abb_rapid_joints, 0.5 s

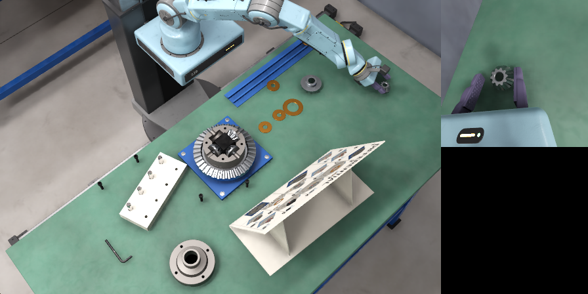R joints -12 57 25 83 53 -21 124, 737 336 26, 73 34 -60, 42 -91 0, 55. Torso joints 486. Base. Camera 1175 -712 1453, -39 30 -87, 66 75 -4
MoveAbsJ [-12.5,57.2,24.8,82.5,52.9,-21.3,123.6], vmax, fine, tool0;
g_MoveTo 54.7;
Set_torso [486.0];
Set_base [0.0,0.0,0.0];

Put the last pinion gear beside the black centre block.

MoveAbsJ [-12.3,58.2,25.3,82.0,52.2,-21.9,124.0], vmax, fine, tool0;
